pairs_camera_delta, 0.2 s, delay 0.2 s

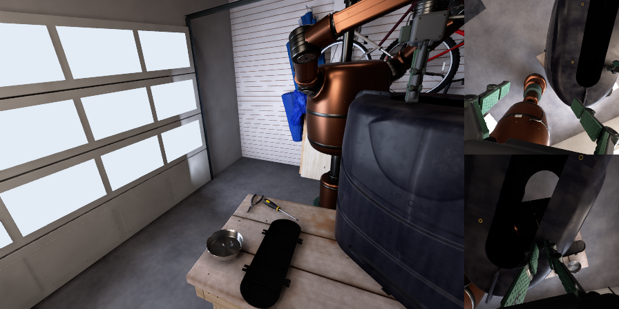R 480 -162 597, 9 92 37, -51 36 -78, 19. L 691 -373 693, 10 92 38, -98 16 -14, 138. Camera 1656, -10 -92 -38

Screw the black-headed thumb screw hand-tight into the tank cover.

R: position x=+0 y=-1 z=+0 rotation rx=-0.1 ry=-1.3 rz=-0.7 | L: position x=+0 y=+0 z=+0
